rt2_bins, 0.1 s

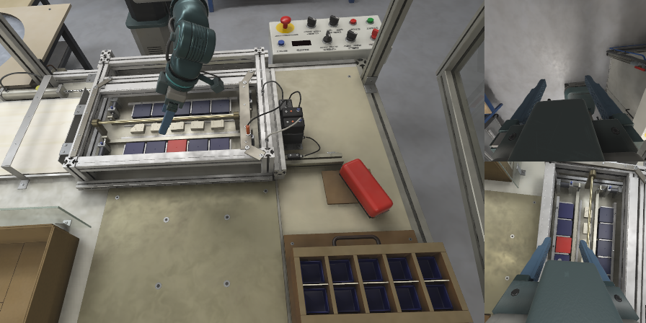R 35 -798 166, -48 0 -87, 0 100 0, 58. L 794 168 136, 0 0 -100, 0 -100 0, 80. Camera 246 -1256 704, -3 52 -86, 100 -2 -5

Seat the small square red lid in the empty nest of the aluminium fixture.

0 128 128 127 128 128 128 69 128 128 127 128 128 128 0
